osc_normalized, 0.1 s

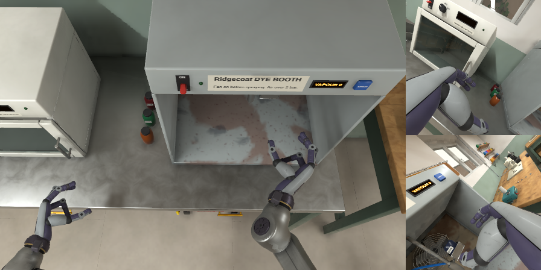R 565 -381 355, 100 8 -5, 8 -100 0, 72, tips 16 7 137, 27 95 138, 6 96 138, -11 30 88. L 531 250 181, 46 -78 -42, -86 -50 -1, 85, tips 16 0 137, 27 -102 138, 6 -102 138, -11 -31 88. Camera 260 -114 1123, 42 -5 -91, -13 -99 -1

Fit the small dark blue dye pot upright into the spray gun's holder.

done
